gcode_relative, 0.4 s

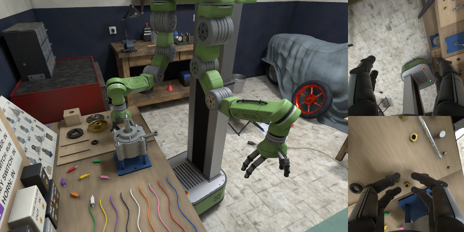R 463 25 46, 0 0 -100, -79 61 0, 22, tips 19 -19 147, 18 19 146, -18 19 146, -18 -19 146. L 114 573 70, 0 0 -100, 85 -53 0, 126, tips 18 74 147, 18 -74 147, -18 -74 147, -18 74 147. Base. Camera 693 832 645, -47 -71 -52, -83 55 -1

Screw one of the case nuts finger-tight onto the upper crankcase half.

T1 G91 G1 X-0.2 Y2.2 Z-13.2 A-0.1 B0.2 C-1.7 S22.0
